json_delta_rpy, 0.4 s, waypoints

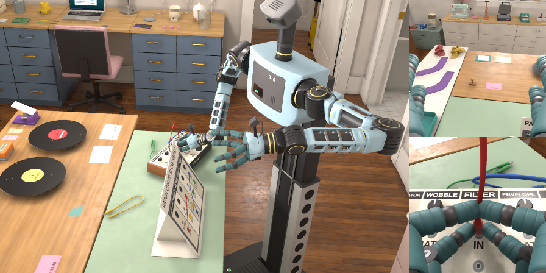R 259 -464 93, 50 -74 -46, -84 -55 -3, 0, tips 19 -4 109, 19 7 110, -19 11 129, -19 -10 128. L 544 330 630, 88 -45 -15, -45 -89 0, 112, tips 19 66 131, 19 -66 131, -19 -66 131, -19 66 131. Base. Camera 1134 1234 1374, -43 -72 -54, -86 50 2

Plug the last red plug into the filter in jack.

{"right": {"position": {"x": -0.1, "y": 0.0, "z": -7.4}, "thumb": {"thumb_x": 0.0, "thumb_y": 10.4, "thumb_z": -8.6}, "index": {"index_x": 0.0, "index_y": -15.7, "index_z": -13.9}, "middle": {"middle_x": 0.0, "middle_y": -8.5, "middle_z": -3.4}, "ring": {"ring_x": 0.0, "ring_y": 8.2, "ring_z": -3.4}}, "left": {"position": {"x": 0.3, "y": -0.7, "z": 0.1}}}
